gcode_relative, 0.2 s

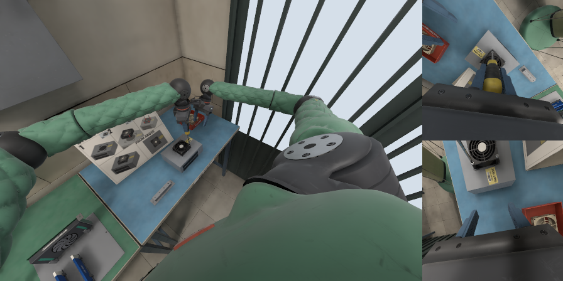R 679 -401 164, -11 41 -91, 96 28 1, 66. L 605 -273 254, 0 0 -100, -73 68 0, 29. Base. Head -38 50. Camera 124 -55 767, 50 -39 -77, -62 -79 0

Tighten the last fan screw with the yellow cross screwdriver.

T2 G91 G1 X0.4 Y-0.1 Z-0.1 A-0.1 B0.0 C-8.1 S0.0
